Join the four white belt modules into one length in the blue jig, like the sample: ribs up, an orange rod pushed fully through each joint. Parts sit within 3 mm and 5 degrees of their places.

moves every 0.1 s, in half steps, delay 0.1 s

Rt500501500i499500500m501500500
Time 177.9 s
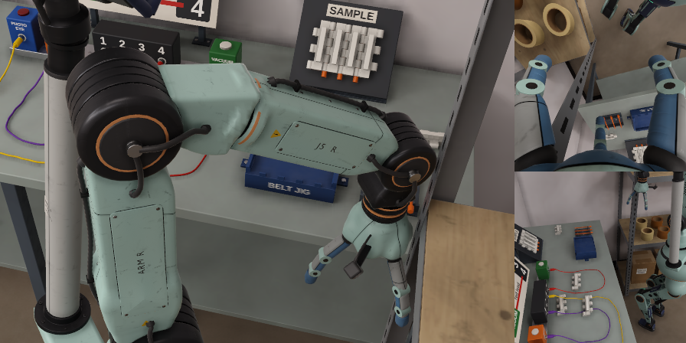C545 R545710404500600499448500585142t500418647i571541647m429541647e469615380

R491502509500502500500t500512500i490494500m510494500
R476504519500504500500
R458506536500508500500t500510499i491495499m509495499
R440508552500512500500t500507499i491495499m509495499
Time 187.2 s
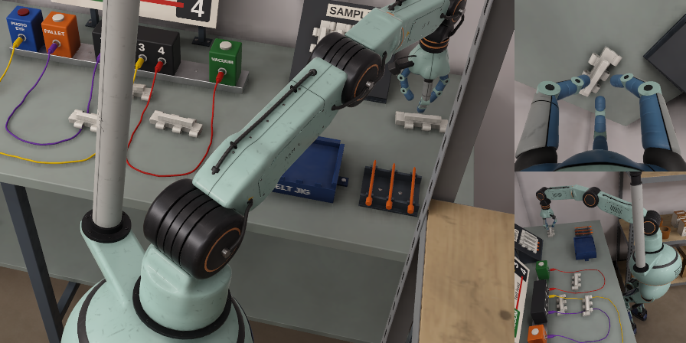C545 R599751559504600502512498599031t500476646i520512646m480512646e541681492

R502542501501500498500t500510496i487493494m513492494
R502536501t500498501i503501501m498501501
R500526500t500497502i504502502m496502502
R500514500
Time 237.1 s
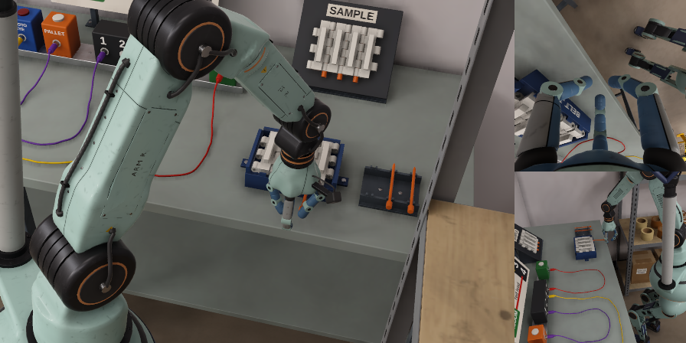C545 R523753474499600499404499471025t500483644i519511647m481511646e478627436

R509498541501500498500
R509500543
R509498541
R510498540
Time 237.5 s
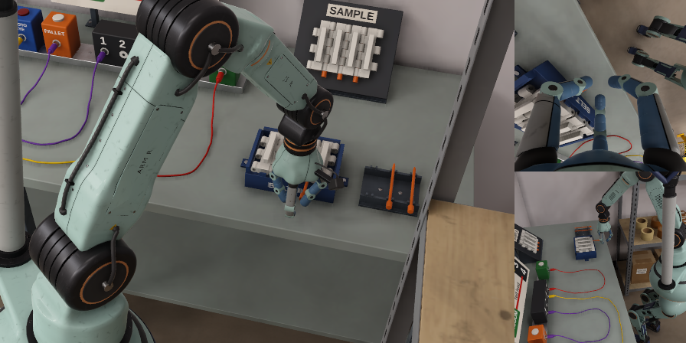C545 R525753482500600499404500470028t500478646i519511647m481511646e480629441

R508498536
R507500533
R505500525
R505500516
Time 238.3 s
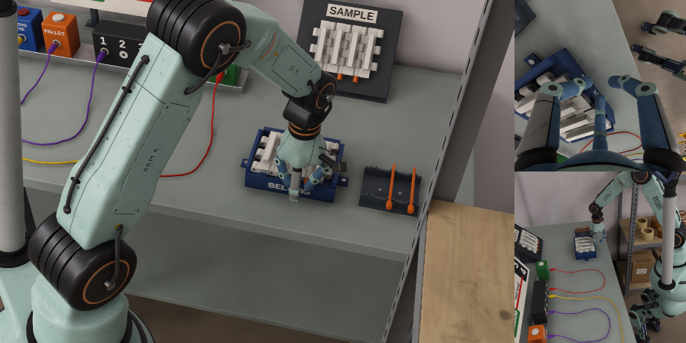C545 R527753490500600499404500471028t500478646i519511647m481511646e482632445

R502472488
R519458494500510500500
R543452505500520500500
R569466515500524500500
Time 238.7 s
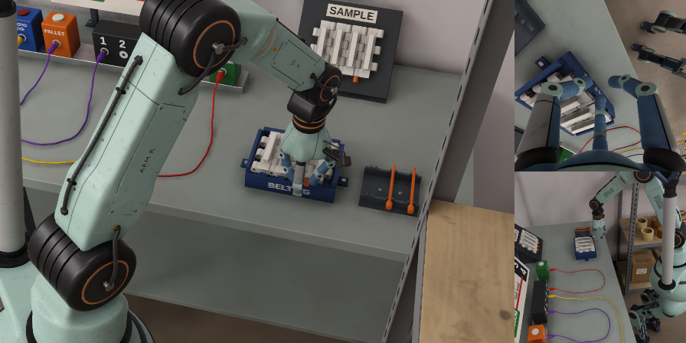C545 R531744490500600500403500478028t500478646i519511647m481511646e481630442

R590486519499526502500
R599500519499526502500
R601502520500528500500
R596504520501528498500
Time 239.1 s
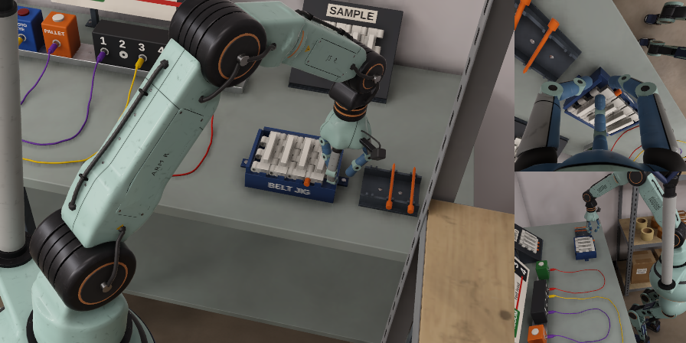C545 R551743494499600499400499498028t500478646i519511647m481511646e492639447

R596508520501528498500
R588520518501526498500
R578530515501522498500
R556528510501516498500
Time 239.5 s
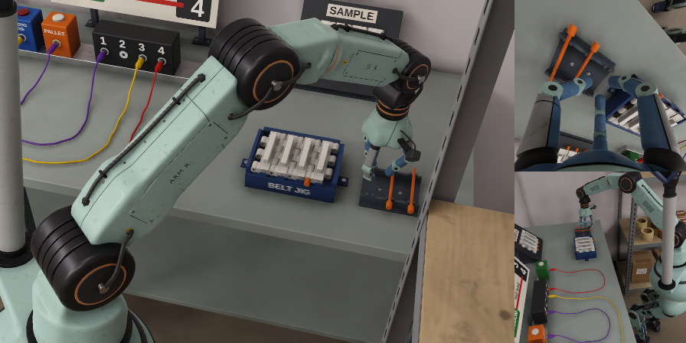C545 R570746498499600499401499517028t500478646i519511647m481511646e504653452

R535520507501512498500
R516510504
hold
hold
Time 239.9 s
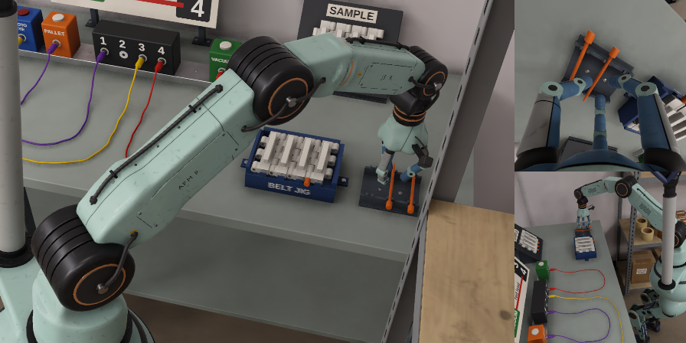C545 R575749499499600500402500522028t500478646i519511647m481511646e507659453

hold
hold
R499514502
R499526502
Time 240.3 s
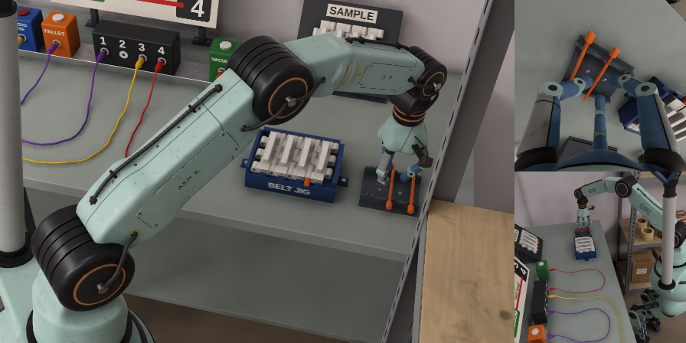C545 R575750499500600500402500522028t500478646i519511647m481511646e507659453

R499532502
R499530502
R500526500
R500522500
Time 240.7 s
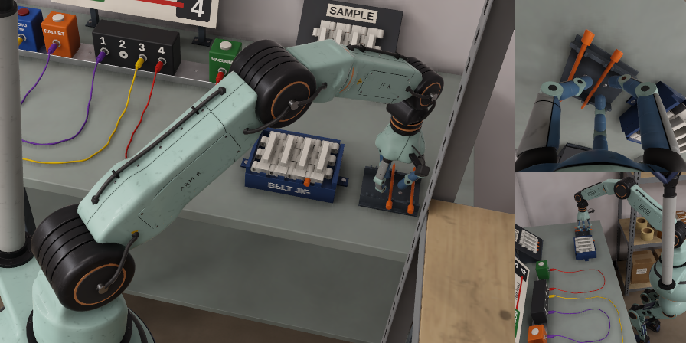C545 R575756499500600500402500522028t500478646i519511647m481511646e509661454

R500512500
hold
hold
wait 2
Rt500511500i490494500m510495500
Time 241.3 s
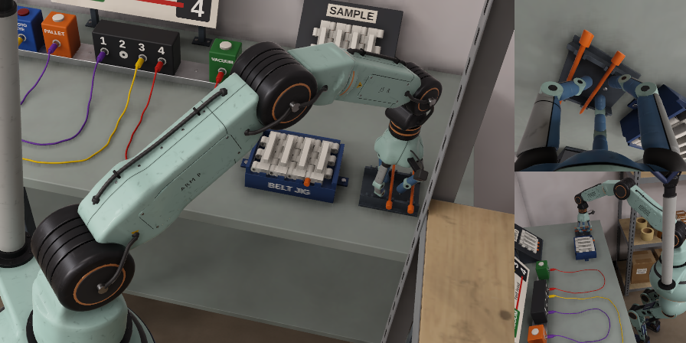C545 R575758499500600500402500522028t500478646i519511647m481511646e509662454

hold
Rt500502500i498498499m502499499
Rt500504498i493496497m507496497
Rt500507497i491495495m509495495
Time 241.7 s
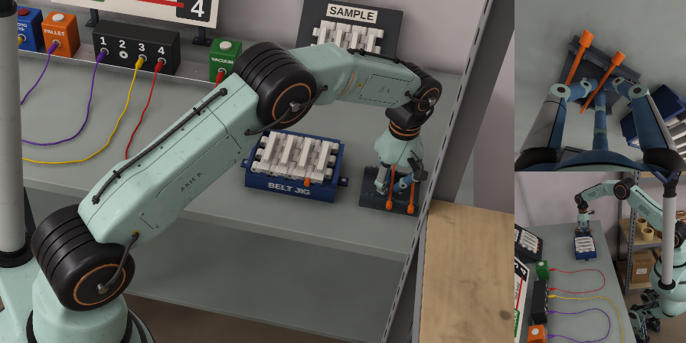C545 R575758499500600500402500522013t500485646i512507646m488507646e509662454

hold
Rm505496498
hold
hold
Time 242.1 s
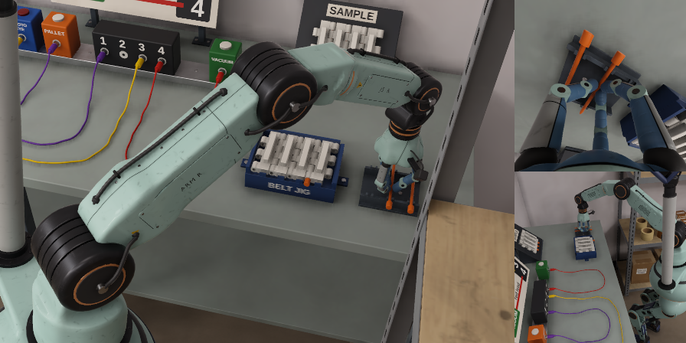C545 R575758499500600500402500522004t500488646i507505644m493505644e509662454

hold
R500490500
R500470500
R488448496
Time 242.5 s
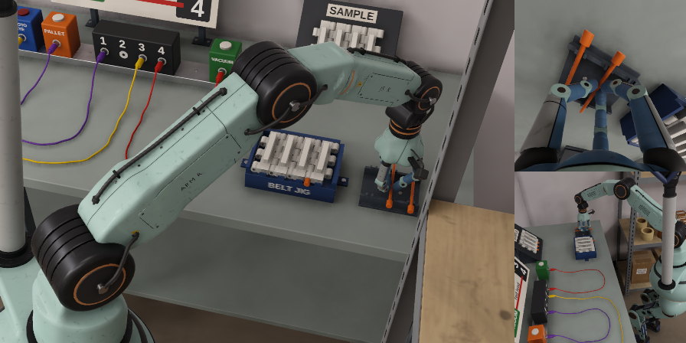C545 R575755499500600500402500522004t500487646i507505644m493505645e508660454

R472432489
R445438480
R417468469
R399490464
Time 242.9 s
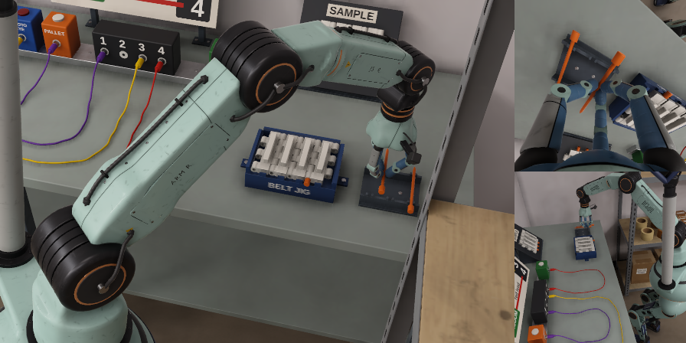C545 R563744495500600500402500522004t500487646i507505644m493505645e499646449

R397498463
R398498461
R398498461499502502500
R396500462
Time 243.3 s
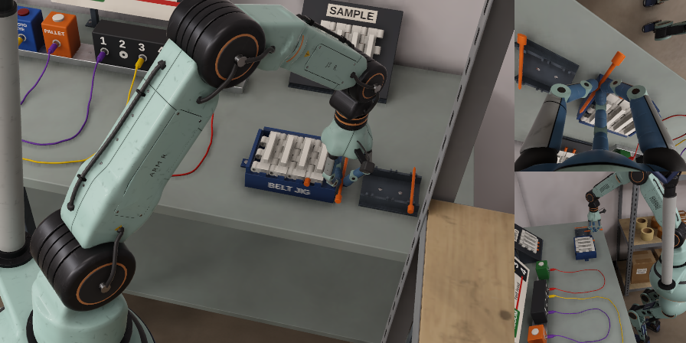C545 R539744485501600500403501522004t500487646i507505644m493505645e485632441

R396500462
R404510464
R416526471
R443538483499502502500
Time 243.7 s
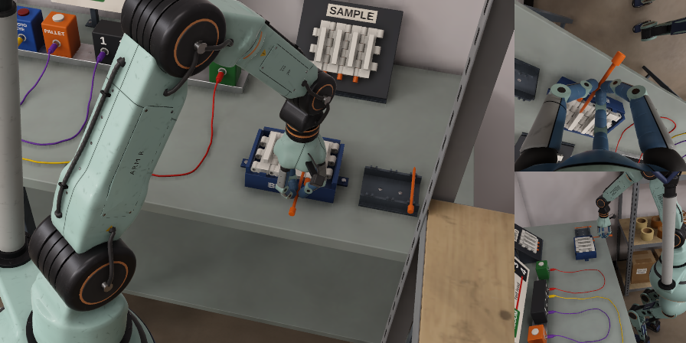C545 R520746479501600500403501522004t500487646i507505644m493505645e474625435

R475540496
R495532502
hold
hold
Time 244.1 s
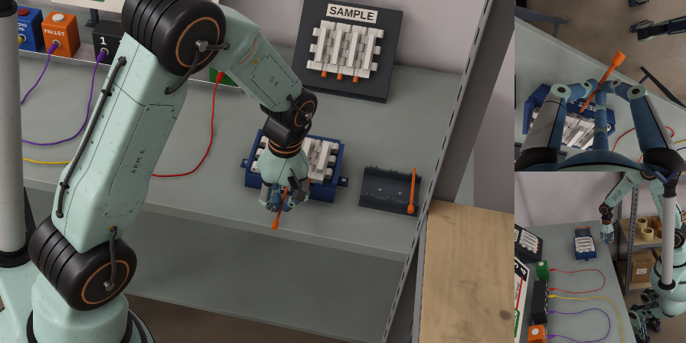C545 R517753478500600500403500523004t500487646i507505644m493505645e476626437

hold
hold
R502502508
R504504514503498499500
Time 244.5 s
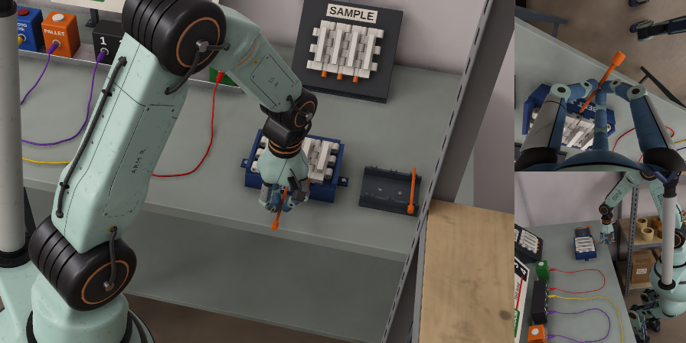C545 R517753479500600500403500523004t500487646i507505644m493505645e476626437

R503504515
R503500515
R504500518502500501500
R504500518
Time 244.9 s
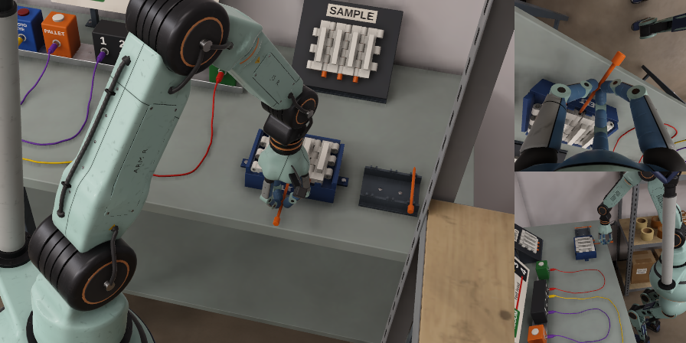C545 R518753482500600501403500522004t500487646i507505644m493505645e477627439

R505500521
R506500526
R507500529
R507500529
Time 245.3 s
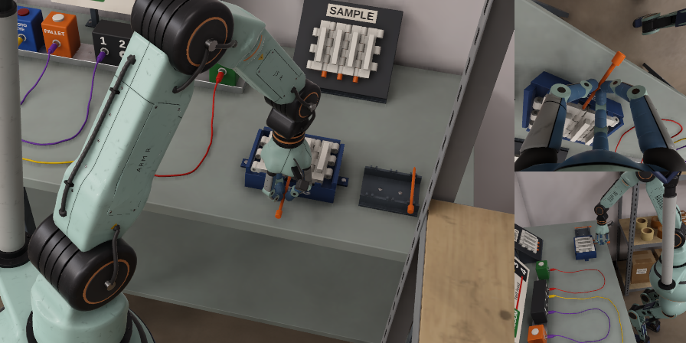C545 R519753488500600501403499523004t500487646i507505644m493505645e478629442

R507500529
R506500526
R503500515
hold
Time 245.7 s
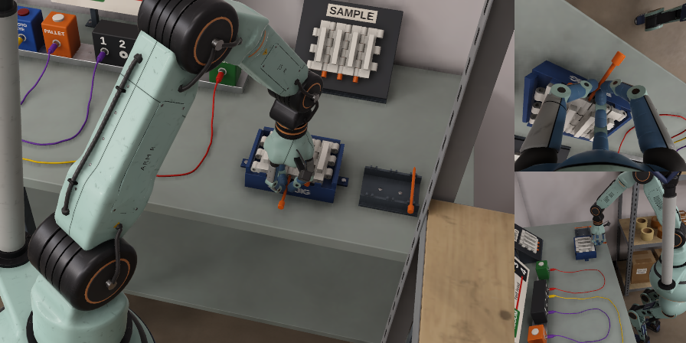C545 R521753493500600501403500523004t500487646i507505644m493505645e479630444

hold
hold
hold
Rt500505498i497497499m503497498
Rt500499499i503501500m497501500
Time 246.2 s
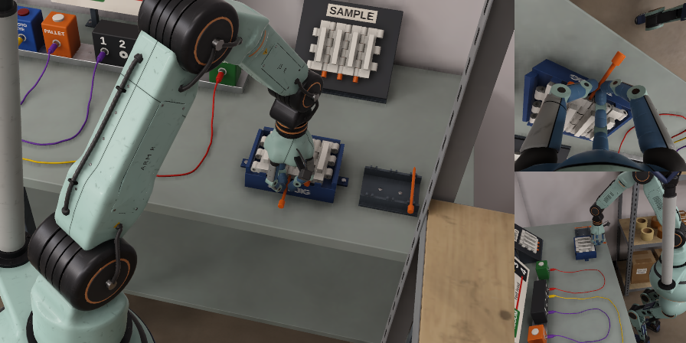C545 R521753493500600502403500523004t500487646i507505644m493505645e479630444

R501500498t500493500i510504502m490504502
Rt500491500i512505502m488505502
Ri510505502m489505502
Ri505503501m489505503
